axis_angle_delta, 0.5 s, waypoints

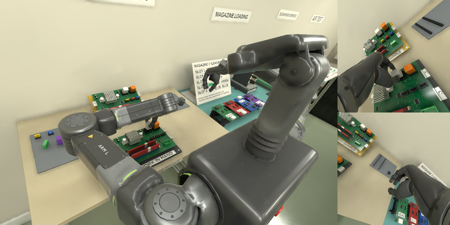R 412 -330 251, 0 0 -100, 100 0 0, 15, tips 15 32 125, 24 61 126, 6 62 125, -10 41 66, -22 39 59. L 469 -36 85, 5 0 -100, -100 -2 -5, 8, tips 15 -30 124, 16 -61 125, 6 -45 63, -10 -43 56, -22 -41 51. Camera -52 347 638, 58 -56 -59, -59 -79 16

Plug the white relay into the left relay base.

right position: 0.0 0.0 0.0; thumb: 0.0 -0.1 0.0; index: 0.1 0.0 0.0; middle: 0.0 0.0 0.0; ring: 0.0 0.0 0.0; little: 0.1 0.0 0.0
left position: -0.1 0.1 -0.3; gripper: 0.0; thumb: 0.2 -1.4 -0.4; index: 0.2 1.2 -0.4; middle: 0.0 0.0 0.0; ring: 0.0 0.0 0.0; little: 0.0 0.0 0.0
